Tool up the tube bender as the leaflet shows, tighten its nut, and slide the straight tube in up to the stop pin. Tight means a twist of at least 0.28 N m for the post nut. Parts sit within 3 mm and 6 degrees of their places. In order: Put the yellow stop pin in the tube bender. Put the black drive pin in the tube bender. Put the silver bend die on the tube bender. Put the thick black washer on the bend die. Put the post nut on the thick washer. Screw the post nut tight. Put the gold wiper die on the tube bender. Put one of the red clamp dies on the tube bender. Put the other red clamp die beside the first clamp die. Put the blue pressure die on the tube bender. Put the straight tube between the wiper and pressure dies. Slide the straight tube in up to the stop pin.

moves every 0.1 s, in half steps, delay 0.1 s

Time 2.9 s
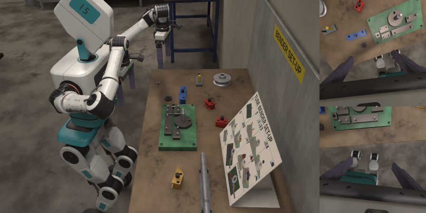C538 R445697533499600500475499403128e435659465 L491687587499600503474502403128e476652656

hold
R500494500 L500494500
R500482500e500482500 L500482500e500482500
R500466500e500466500 L500466500e500464500
R500454500e500456500 L500454500e500456500
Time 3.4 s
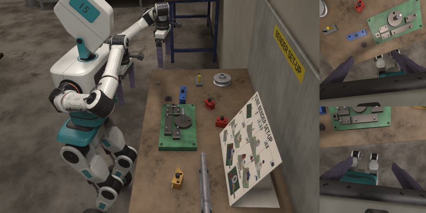C538 R445694533499600500475499403128e435658465 L491684587499600503474502403128e475650656

R500448500e500454503 L500448500e500454497
R500452500e500454503 L500452500e499456498
R500460500e500460500 L500460500e500460500
R500464500e500462500 L500464500e501462502
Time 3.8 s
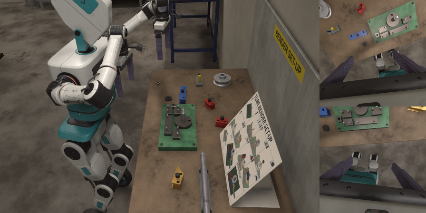C538 R445683533499600500475499403128e435648465 L491674588499600503474502403128e475640656

R500472500e500464497 L500472500e501464504
R500486500e500480497 L500486500e501478504
hold
hold
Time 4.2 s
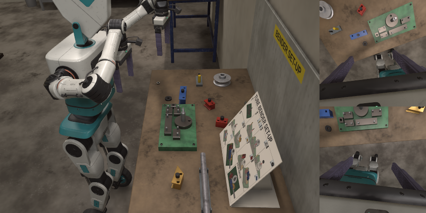C538 R445678533499600500475499403128e435641465 L491669587499600503474502403128e476633656

hold
hold
R497506485500504500500e483494483 L507510510500494500460e494498512
R496512466500508500500e462488464 L519526523500486500460e485496528
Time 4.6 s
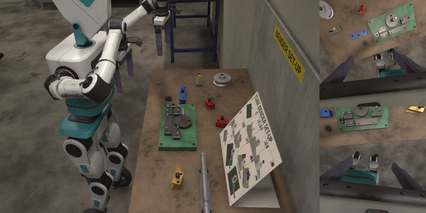C538 R445679533499600500474499403128e435641465 L492669588499600503475502403128e475633656

R490520445500514500500e437484447 L532542538500476500460e476496539
R484528430500520500500e417486436 L543556550500468500460e473500544
R483534414500524500500e411510431 L552566559500462500460e481516546
R484538403500524500500e415538433 L559572561500460500460e489532543
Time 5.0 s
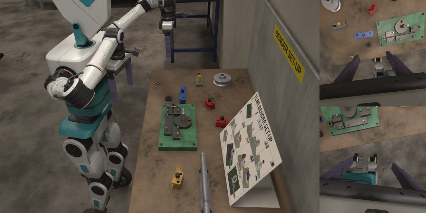C538 R442684520500600500463500407128e422638454 L500680597498600503495502400088e471633664

R488542398500526500500e416554437 L562574562500460500460
R489542395498526501500e413552447 L562574562502458499479
R487540399498526501500e411548458 L562576562500458497500
R484540403498526501500e411544468 L564580562500460497500
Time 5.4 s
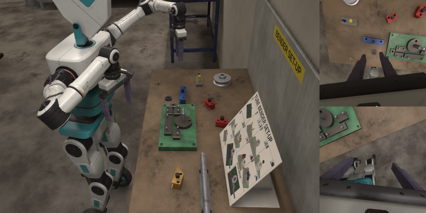C538 R440693498499600501445500416128e402648440 L515696610497600502526503404044e470640672

R489536399497526500500 L565580564500460500500
R491534395497526500500 L567578565500458500500
R490534401498526501500 L563578568500458497500
R489536412498524501500 L561576567500460497500
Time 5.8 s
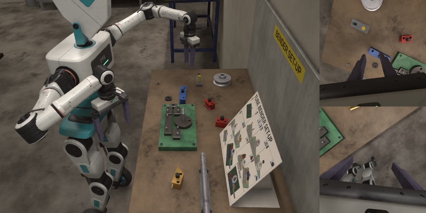C538 R437701477499600501430500429128e382658435 L530714625496600501555503416044e470648675

R489532427497518500500 L559572566502460499500
R491524440497514500500 L556568561502462499500
R493516456497510500500 L547560548500470497500
R495508472500508500500 L536548536500478497500
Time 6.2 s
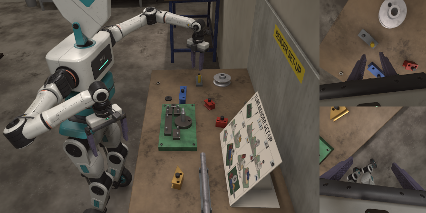C538 R435708462499600500421500439128e370664435 L543730640496600500577503436044e473655674

R496502488500504500500 L521536519500486497500
R499500496 L509526506
L502514499
L500504500500500500500
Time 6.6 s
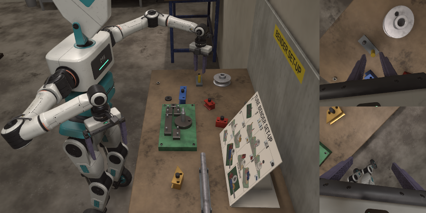C538 R434708460499600500419500441128e368664435 L547737644497600500582502443044e475659673

hold
hold
L500498497
hold
hold
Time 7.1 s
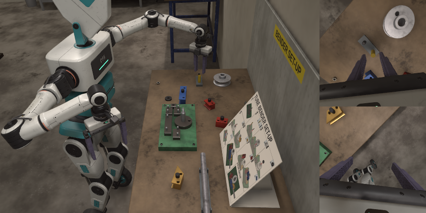C538 R434708460499600500419500441128e368664435 L547737644497600500582502443044e475659672

L500498497
hold
hold
hold
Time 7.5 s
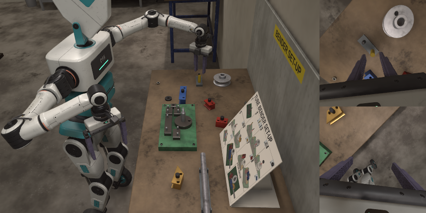C538 R434708460499600500419500441128e368664435 L547737643497600500582502443044e475659672

L498516497
L497532495
L496544498
L497546500
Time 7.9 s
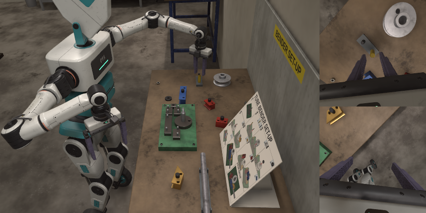C538 R434708460499600500419500441128e368664435 L547742643497600500582503443044e475660672

L498538501
L500526500
L500514500
hold
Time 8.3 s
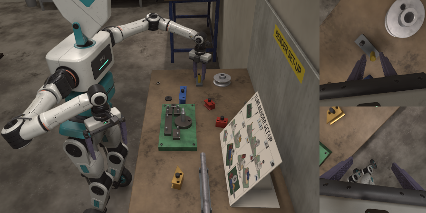C538 R434708460499600500419500441128e368664435 L546749643497600500582503443044e476663672

hold
L500498500500500500460
L500498500500500500460
L500500500500500500460
hold
L500500500500500500462
hold
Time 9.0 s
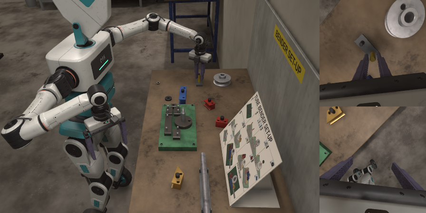C538 R434708460499600500419500441128e368664435 L547749643497600500582503443017e476664672

L500498500
L500484500
L501468502
L500458500
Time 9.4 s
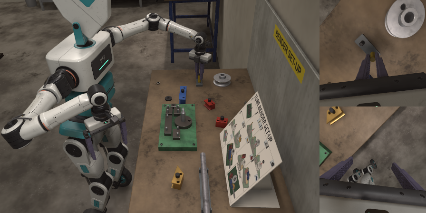C538 R434708460499600500419500441128e368664435 L547748643497600500582503443017e476663672

L500456500
L500462500
L498474501
L497486500
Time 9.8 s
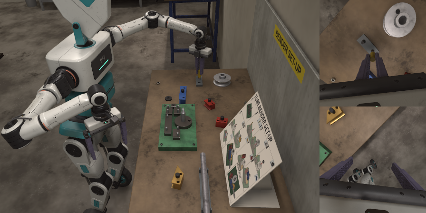C538 R434708460499600500419500441128e368664435 L547739643497600500582502443017e475660673

hold
hold
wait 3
L501502502
hold
